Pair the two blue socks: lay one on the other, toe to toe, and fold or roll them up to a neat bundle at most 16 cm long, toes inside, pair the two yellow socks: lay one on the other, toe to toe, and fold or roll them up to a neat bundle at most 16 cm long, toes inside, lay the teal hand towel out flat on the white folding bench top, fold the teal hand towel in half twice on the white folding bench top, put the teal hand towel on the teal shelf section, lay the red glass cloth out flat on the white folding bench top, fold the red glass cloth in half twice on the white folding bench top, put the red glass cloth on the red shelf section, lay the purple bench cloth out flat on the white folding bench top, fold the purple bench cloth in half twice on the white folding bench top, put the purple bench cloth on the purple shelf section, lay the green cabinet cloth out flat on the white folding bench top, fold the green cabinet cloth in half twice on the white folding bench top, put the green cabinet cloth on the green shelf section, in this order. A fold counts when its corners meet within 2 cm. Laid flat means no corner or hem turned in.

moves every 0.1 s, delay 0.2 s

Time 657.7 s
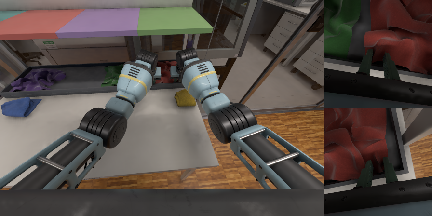C552 R525612389497590543600500507024e549572293 L484612386498590543600500506024e460574290 E500552

R501505500500500500494 L500505500499500500493
hold
hold
hold
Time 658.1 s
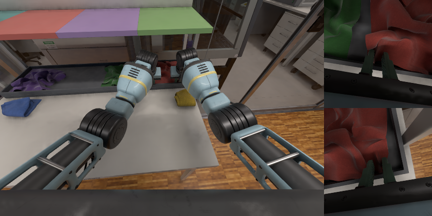C552 R525612389497590543600500507018e550573293 L484612386498590543600500506018e460574290 E500552

R501505500499500499493 L499505500499500500494
hold
hold
hold
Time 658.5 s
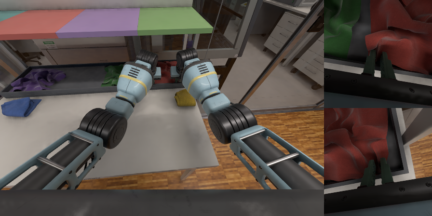C552 R525612389497590543600500507012e550573293 L484612386498590543600500506012e460574290 E500552

R501505500499500500496 L500505500499500500496
hold
hold
hold
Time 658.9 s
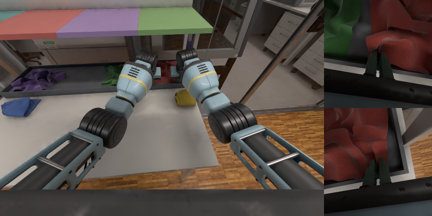C552 R525612389497590543600500507007e550572293 L484612386498591542600500506008e460574290 E500552

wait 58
R501503500501501500500 L500503500501499500500
R501501500502501500500 L501501500502499500500
R501498501504500500495 L501498501503500500500
R501494502505500500500 L500495501505500500495
R500491501506500500500 L499492501506500501500
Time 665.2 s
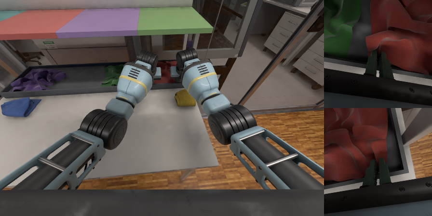C552 R525612389497590544600500506007e550574292 L484612386497590544600500507007e460575290 E500552

R500489500506500500500 L499490499506500501500
R500490498506500501500 L498489498506500500500
R500489497505500501500 L497489497505500500500
R498489494504500500500 L495488495504500501500
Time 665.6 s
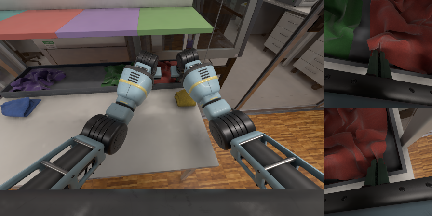C552 R525608389497586551600500507003e552579290 L484608386497586551600500506003e459580287 E500552

R497487492503500500500 L494487492503500501500
R496487489502500500500 L492486488502500500500
R495485487502500500500 L491485486501500500500
R494485485 L489485485501500500500
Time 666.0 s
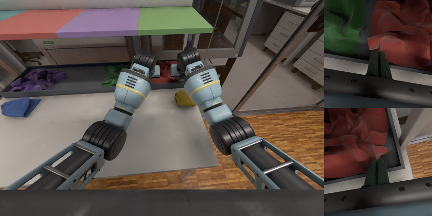C552 R524603387496582557600500507003e553583288 L482603383496583556600500506003e457585285 E500552

R494484485 L488484484
R492480483 L487481483
R491478481 L487478482
R490475480 L484475480
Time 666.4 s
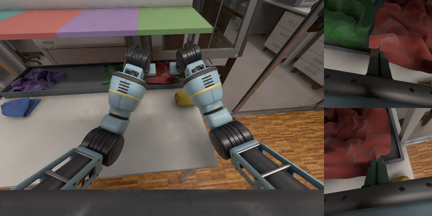C552 R522596381496581558600500507003e553586286 L478596377497582558600500506003e455590282 E500552

R489474480 L482473479
R489474481 L483474480
R490476483 L485476482
R492481487 L489482487
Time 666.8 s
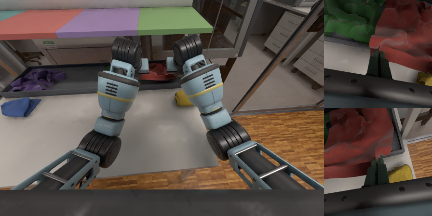C552 R518586372496581558600500507003e551586285 L471585368497581558600500506003e452592282 E500552

R494487491 L492488491
R497495496 L496494496
hold
hold
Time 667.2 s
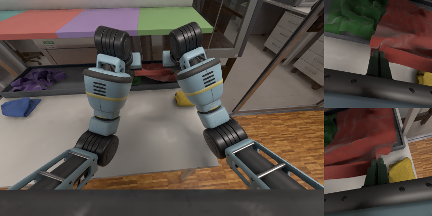C552 R514577366496581558600500507003e548584286 L466577362497582558600500506003e450591282 E500552

hold
hold
hold
hold
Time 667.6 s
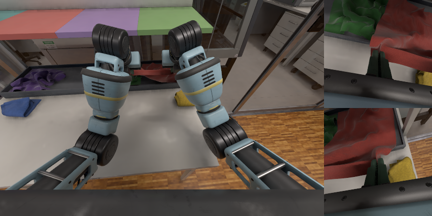C552 R514577366496581558600500507003e547584286 L466577362497582557600500506003e450591283 E500552

hold
Le493500501
Le482498504
Le472495507
Le469493508
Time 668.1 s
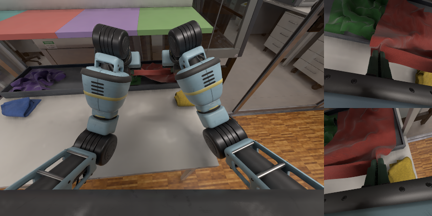C552 R514577366496581558600500507003e547584286 L466577362496582558600500506003e449591283 E500552

Le469491508
Le470488507
Le470486507
Le471484506
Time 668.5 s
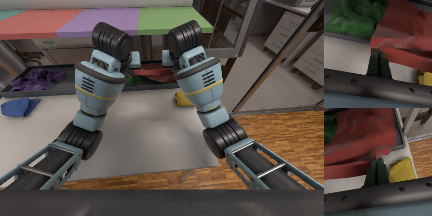C552 R514577366496581558600500507003e548584286 L466577362496582558600500507003e437588286 E500552

Le472483506
Le473481506
L500500500500500500500e474479505
Le476477504
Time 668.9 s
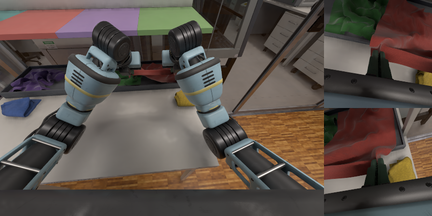C552 R514577366496581558600500507003e548584286 L466577362496582558600500506003e425581289 E500552

Le477476504
Le478475504
Le480473503
Le482472502
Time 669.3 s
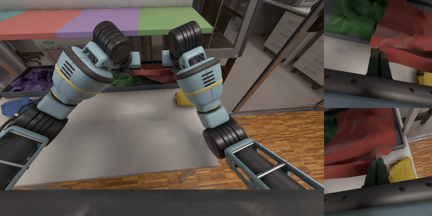C552 R514577366496581558600500507003e548584286 L466577362496581558600500507003e414572291 E500552

Le484471502
Le486471501
L500500500e488471501
Le490470500
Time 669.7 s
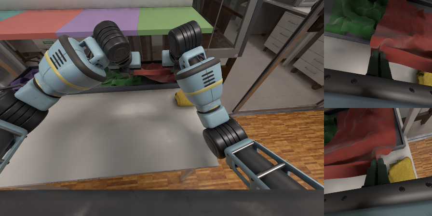C552 R514577366496581558600500507003e548584286 L466577362496581558600500507003e407560292 E500552

Le491470500
Le493469499
Le495470498
R499495498 L498495498e495475497
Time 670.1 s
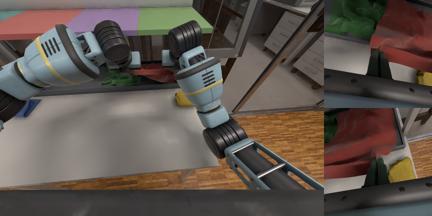C552 R514577366496581558600500507003e548584286 L466577362496581558600500507003e402546292 E500552

R498494495 L497494494e494487497
R494486491501500500500 L494487490500500500500e492492496
R490478487502500500500 L491479487501500500500e488490493
R487472483 L489472484502500500500
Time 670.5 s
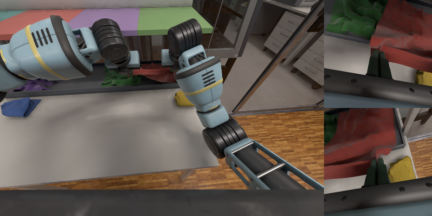C552 R513575364496581558600500507003e547583286 L465575360496582558600500506003e400537291 E500552

R486470482501500500500 L488472482
R486470483502500500500e506480512 L489472483501500500500
R486472486502500500500e532467523 L489473486502500500500
R489476489501500500500e537461524 L490474488502500501500
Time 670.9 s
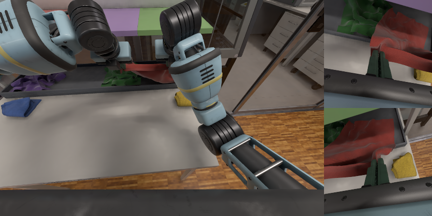C552 R507563358496580560600500507003e543580288 L460564353496580560600500506003e394533288 E500552

R490475490501500500500e524462517 L489474490502500501500
R488472490502500501500e512464512 L487471491503499500500
R486469491503500501500e504465508 L486470490503499500500
R486469492503499500500e499467506 L486469491503500501500
